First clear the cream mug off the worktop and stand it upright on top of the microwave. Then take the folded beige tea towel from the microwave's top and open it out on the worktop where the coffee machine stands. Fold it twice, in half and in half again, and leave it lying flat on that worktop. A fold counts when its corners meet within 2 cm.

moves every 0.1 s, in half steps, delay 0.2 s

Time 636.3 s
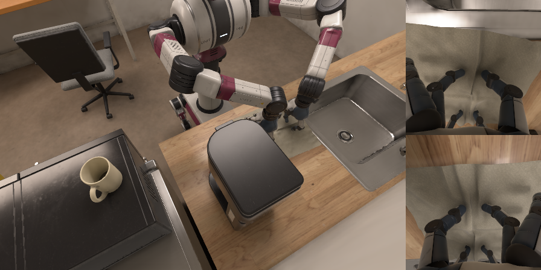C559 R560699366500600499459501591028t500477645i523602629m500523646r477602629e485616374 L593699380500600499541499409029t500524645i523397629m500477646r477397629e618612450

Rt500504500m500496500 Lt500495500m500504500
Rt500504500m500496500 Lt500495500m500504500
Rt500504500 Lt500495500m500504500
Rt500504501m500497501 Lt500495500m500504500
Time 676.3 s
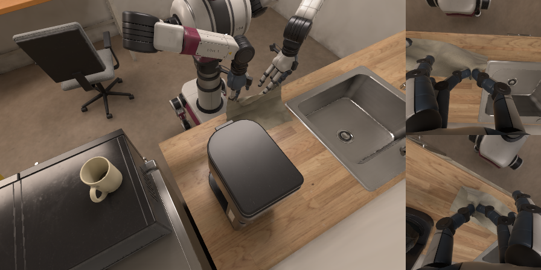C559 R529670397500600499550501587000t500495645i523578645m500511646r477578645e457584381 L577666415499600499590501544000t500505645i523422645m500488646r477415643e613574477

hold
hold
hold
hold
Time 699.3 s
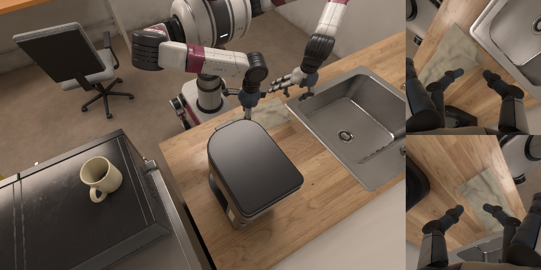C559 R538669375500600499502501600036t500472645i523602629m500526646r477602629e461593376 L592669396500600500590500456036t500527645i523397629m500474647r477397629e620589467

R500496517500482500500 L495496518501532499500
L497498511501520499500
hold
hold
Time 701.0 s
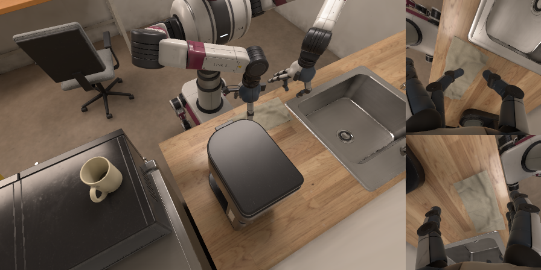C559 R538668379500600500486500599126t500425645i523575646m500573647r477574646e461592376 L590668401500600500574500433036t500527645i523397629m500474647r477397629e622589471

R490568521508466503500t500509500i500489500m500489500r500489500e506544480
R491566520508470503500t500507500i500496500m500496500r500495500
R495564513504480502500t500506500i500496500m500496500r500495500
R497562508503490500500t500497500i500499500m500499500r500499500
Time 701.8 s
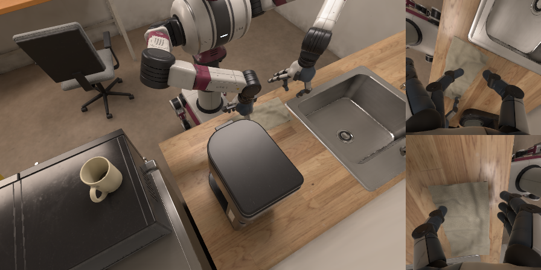C559 R536693385497600507458492590101t500438646i523557647m500557647r477556647e464606371 L590668401500600500574500433036t500527645i523397629m500474647r477397629e622589471

Rt500500499i500499500m500499500r500499500
Rt500500499i500501500m500501500r500502500
hold
hold
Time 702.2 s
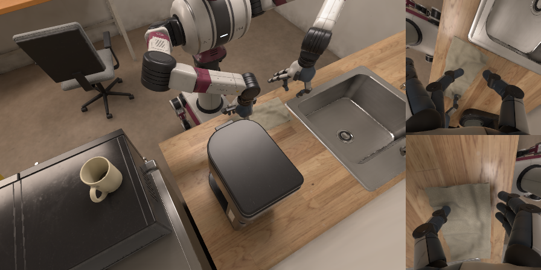C559 R536696385497600507458493590091t500445646i523553647m500553647r477553647e464608370 L590668401500600500574500433036t500527645i523397629m500474647r477397629e622589471

Rr500501500
hold
R500502500
R500508500497500500500
R500512500
R500510500
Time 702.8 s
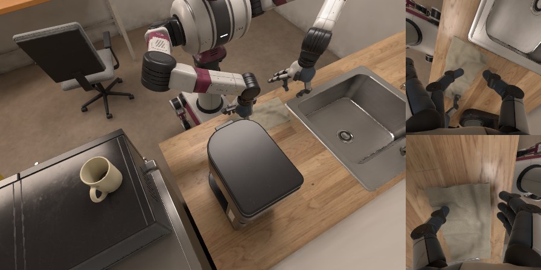C559 R536696385497600507458493590094t500443645i523555647m500555647r477556647e464608370 L590668401500600500574500433036t500527645i523397629m500474647r477397629e622589471

R501508499t500502500
R502504496t500506500i500498500m500498500r500497500
R502500496t500504500i500496500m500496500r500495500
R502500496t500503500
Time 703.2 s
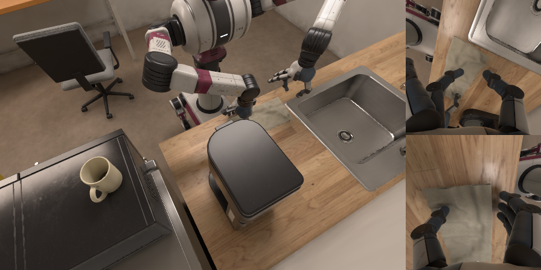C559 R536698385497600506458494591094t500443645i523555647m500555647r477556647e465608370 L590668401500600500574500433036t500527645i523397629m500474647r477397629e622589471

R503500494503500500500t500502500i500496500m500496500r500495500
R502500493t500502500i500496500m500496500r500496500
R502500493t500502500i500496500m500496500r500495500
R503502494t500503500i500495500m500496500
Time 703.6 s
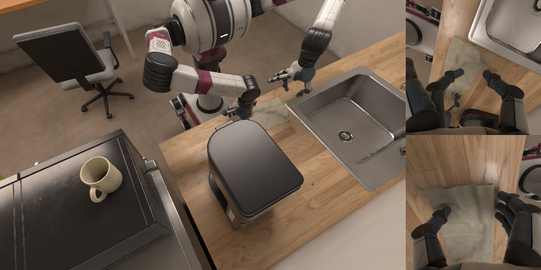C559 R536698384497600506458493590087t500447645i523552647m500552647r477551647e465609370 L590668401500600500574500433036t500527645i523397629m500474647r477397629e622589471

R503502494t500503500i500495500m500495500r500495500
R503500494t500503500i500495500
R503502494t500503500i500495500m500495500r500495500
R503502494t500503500i500495500m500495500r500496500
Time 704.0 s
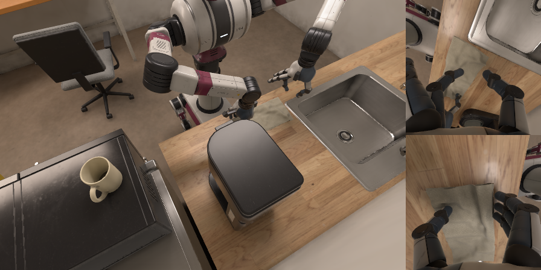C559 R537698383497600507458493590079t500450645i523547647m500547647r477546647e466609370 L590668401500600500574500433036t500527645i523397629m500474647r477397629e622589471

R502502496t500509500i500495500m500495500r500495500
R502502496499500499500t500504500i500496500m500495500r500496500
R502502496t500505500i500497500
Rm500499500
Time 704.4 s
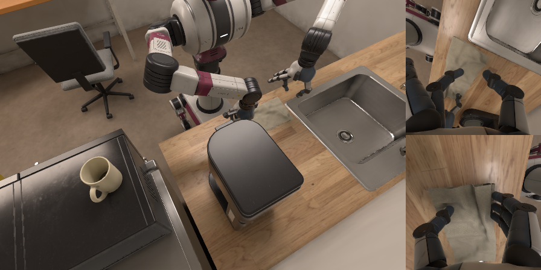C559 R537698382497600507458493590070t500454645i523541647m500542647r477541647e466609370 L590668401500600500574500433036t500527645i523397629m500474647r477397629e622589471

Rt500511499i500494499m500495499r500494499
Rt500518498i500490499m500491499r500490499
Rm500491499
Rt500510499i500493500m500493500r500493500
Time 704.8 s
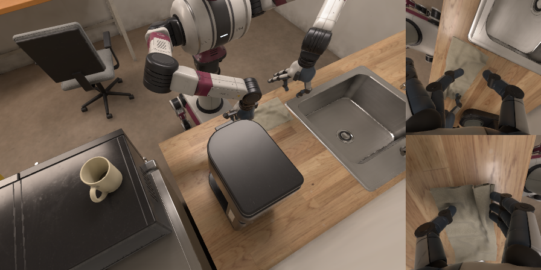C559 R538698381498600506458494590062t500459645i523538647m500539647r477538646e466609370 L590668401500600500574500433036t500527645i523397629m500474647r477397629e622589471

Ri500495500m500494500r500494500
Ri500495500m500495500r500495500
Rt500501501
Rt500500501
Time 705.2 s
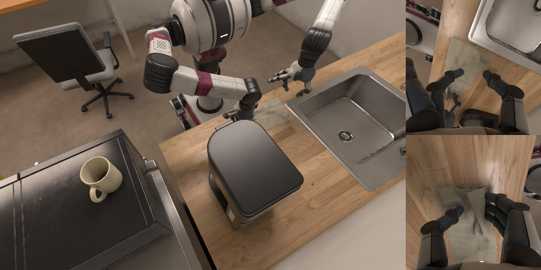C559 R537698381498600506458494590038t500473643i523528646m500529646r477528646e466609370 L590668401500600500574500433036t500527645i523397629m500474647r477397629e622589471

Rt500499501
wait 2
R500486500t500499501r500500501
R500466500t500498501i500500501m500500501
R501458499499508501500
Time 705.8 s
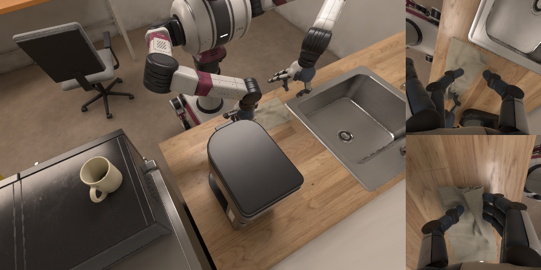C559 R537698381498600506458494590035t500473644i523525646m500526646r477525646e466609370 L590668401500600500574500433036t500527645i523397629m500474647r477397629e622589471

R502464496497522500500t500491500i500510500m500509500r500510500e491480505
R502470493497530500500t500489500i500513500m500512500r500513500e496486504
R502474490497530500500e494482505
R503476489496530498500r500506500e494482505
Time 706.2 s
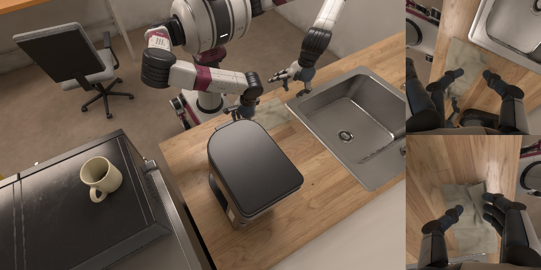C559 R538691381498600505465495593039t500470645i523526647m500527647r477527647e464605371 L590668401500600500574500433036t500527645i523397629m500474647r477397629e622589471

R503472489494532500500e497480508
R503474492496532501500t500498500
R505474490496530498500
R502482493497522500500
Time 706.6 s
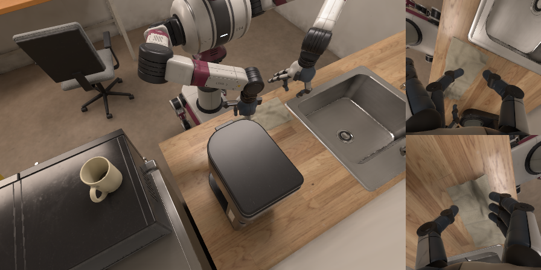C559 R538685378499600502487498599058t500462645i523537647m500537646r477538647e463601373 L590668401500600500574500433036t500527645i523397629m500474647r477397629e622589471

hold
R501498499500502500500
hold
R500500500
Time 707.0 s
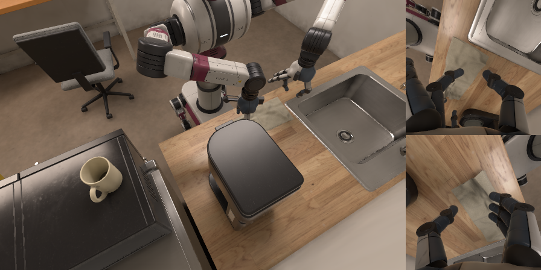C559 R539681377500600500503500600059t500461645i523538647m500538646r477538647e463598374 L590668401500600500574500433036t500527645i523397629m500474647r477397629e622589471

Rt500497501i500505501m500503501r500505501
Rt500488503i500519501m500512502r500519501
Rt500477503i500539498m500524502r500539497
Rt500468500i500556484m500530500r500548490
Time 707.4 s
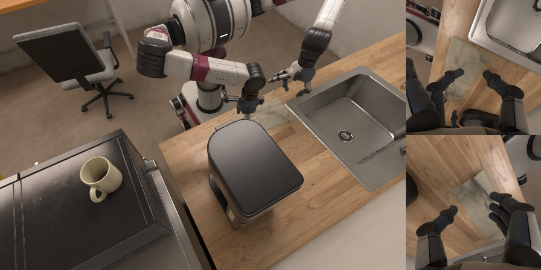C559 R539681377500600500503500600062t500459645i523540647m500539647r477540647e463598374 L590668401500600500574500433036t500527645i523397629m500474647r477397629e622589471

Rt500474498i500540487m500524498r500545483
Ri500522489m500515497r500529485
Rt500492497i500511492r500515489
Ri500508494r500506495
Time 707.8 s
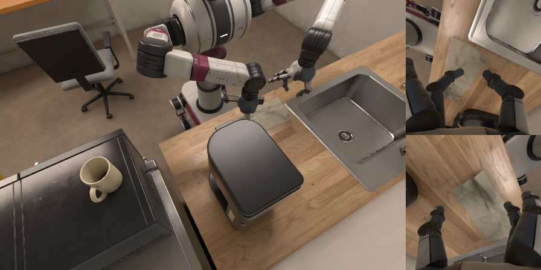C559 R539681377500600500503500600123t500429647i523594636m500570648r477592637e463598374 L590668401500600500574500433036t500527645i523397629m500474647r477397629e622589471

Rt500499499m500499500 Lt500499500m500501500
R497500497500504500500t500508499m500490500r500503497 L503504494500490500500
R494500497500510500500t500512500m500488500 L509508486500476500500
R493502496500512500500t500511500m500489500 L509512480500466500500
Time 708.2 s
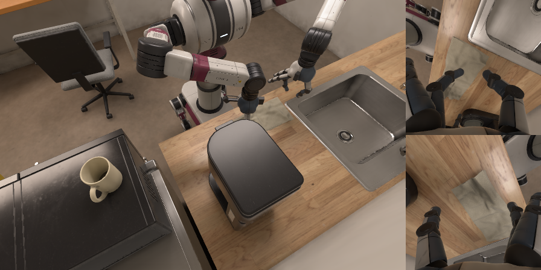C559 R539681377500600500504500600126t500426645i523602630m500573647r477601631e463598374 L590668401500600500575500434035t500527645i523397629m500474647r477397629e622589471

R492504494500514500500t500509500m500489500 L509514478500462500500
R492504494500514500500t500507500m500489500 L508516479500462500500
R493504496500512500500t500506500m500489500 L508518482499462501500
R496504496500512500500t500506500m500489500 L506520483499464501500
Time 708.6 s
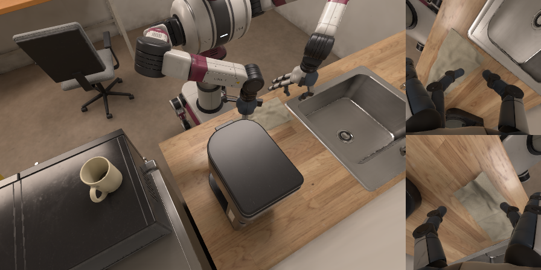C559 R537682376500600500513500599101t500439646i523601631m500558647r477599632e462598374 L592670397500600500589500454034t500527645i523397629m500475647r477397629e621589468

R496506496500514500500t500507499m500488500 L505522485500464500500
R497506494500514500500t500508499m500488500 L503522483500464500500
R497508494500514500500t500508499m500488500 L502524484500464500500
R499508496500514500500t500509500m500488500 L502526487500462500500
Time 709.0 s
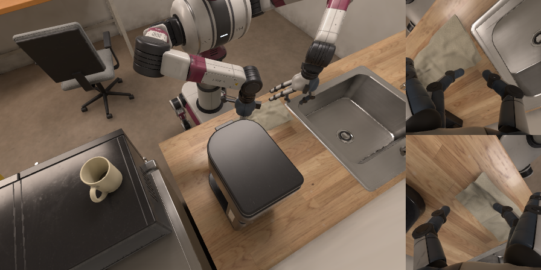C559 R536683375500600500523500597081t500446645i523601631m500544647r477599633e461597374 L593675393500600500598500480034t500526645i523397629m500475647r477397629e619590464

R499510496500514500500t500509500m500488500e496508496 L500526489500462500500
R499510496500512500500t500509500m500490500 L496526490500464500500e496510487
R499512496500512500500t500509500m500494500 L496528490497464500500
R502514496500512500500t500511500m500496500 L496532493499466501500
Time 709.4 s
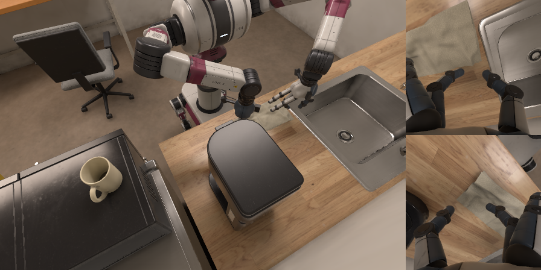C559 R536685374500600500533500594058t500455645i523601631m500530647r477599633e461598374 L594680390499600501600501508034t500526645i523397629m500475647r477397629e617592460

R503514494501510499500t500512500 L495532494500470500500
R503520494501506499500t500512500 L493534496500476500500
R504528493t500502500m500495499 L490536495500484500500
R507534490t500508498i500499501m500485495r500501499 L490540495500490500500
